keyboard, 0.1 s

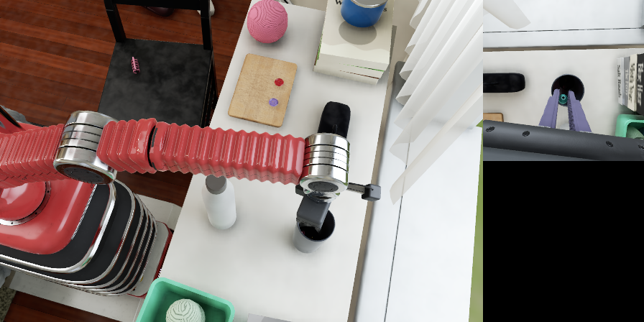R 153 902 252, 11 99 -1, -42 4 -91, 18. Camera 1113, -1 92 38, 100 1 0

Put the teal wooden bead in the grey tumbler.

> s2 x3
